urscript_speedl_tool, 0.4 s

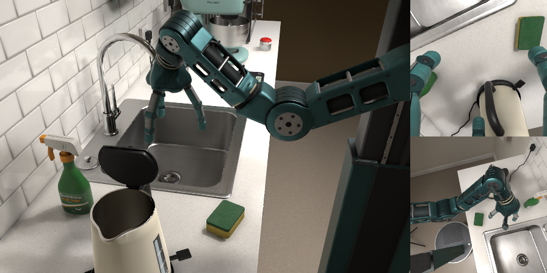R -82 446 782, -2 100 1, 44 2 -90, 123, tips 0 -61 160, 64 37 157, -64 37 157. Camera 709, 0 53 85, 100 0 0

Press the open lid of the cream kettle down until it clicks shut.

speedl(in_tool([0.000, 0.000, 0.000, 0.00, 0.00, 0.00]), a=5)
rq_move(203)
set_thumb([0.000, 0.146, -0.055])
set_index([-0.066, -0.037, 0.002])
set_middle([0.066, -0.037, 0.002])
